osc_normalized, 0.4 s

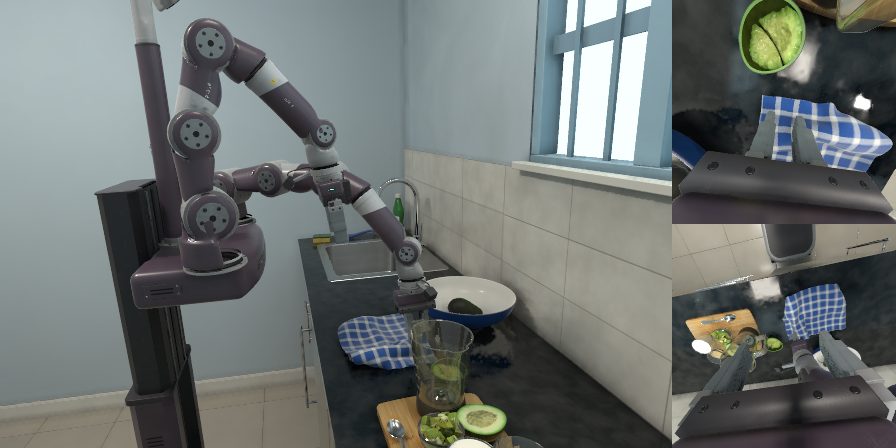R 331 -123 1272, 14 0 -99, 0 100 0, 94. L 526 -107 971, 7 -14 -99, -100 -1 -6, 26. Camera 213 -1038 1513, 12 96 -24, 99 -14 -6

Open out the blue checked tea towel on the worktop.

[0.002, 0.000, 0.000, 0.000, 0.000, 0.000, -1.00, -0.064, 0.083, 0.078, 0.077, -0.052, -0.433, 0.19]
